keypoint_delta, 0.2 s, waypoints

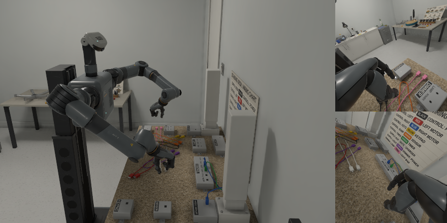R -20 664 1065, -2 100 6, 87 -2 49, 15, tips 17 25 124, 25 68 125, 6 43 75, -13 40 66. L -66 638 1702, 14 94 30, 95 -5 -30, 15, tips 17 -25 124, 25 -68 125, 6 -44 75, -13 -40 67. Base. Camera 808, 0 34 94, 100 0 0

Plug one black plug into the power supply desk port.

R500500500504500502497501498t500500500i500500500m500500499r500500500 L505504490496498512485498503t500500500i500500500m500500500r500500500 B500500500
